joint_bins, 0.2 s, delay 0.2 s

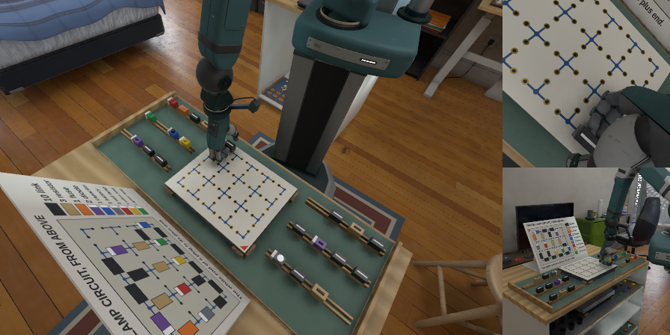R joints 26 46 119 16 -13, 390 -151 63, -59 13 -80, 78 -18 -60, 25, tips 16 33 124, 23 71 100, 5 74 105. Torso joints 716. Base. Camera 785 68 599, -53 -20 -83, -43 90 5

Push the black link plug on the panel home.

128 128 128 128 128 47 129 129 128 128 128 128 128 128 128 128 128 128 128
